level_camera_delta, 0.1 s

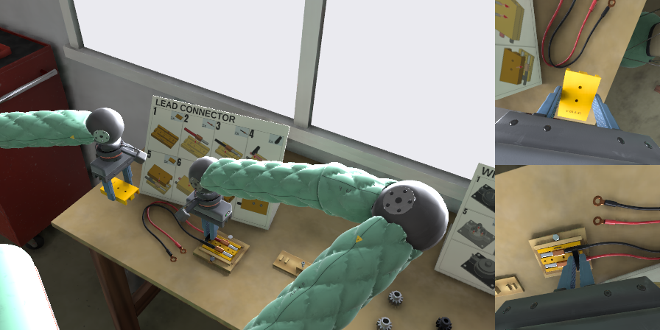R -87 942 814, 0 100 0, -86 0 52, 9. L -334 865 902, 0 100 0, -52 0 -86, 55. Base. Camera 1858, 1 65 76, 100 -1 0

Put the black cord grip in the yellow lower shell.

R500504501500502500492 L500500500500500500490 B500500500
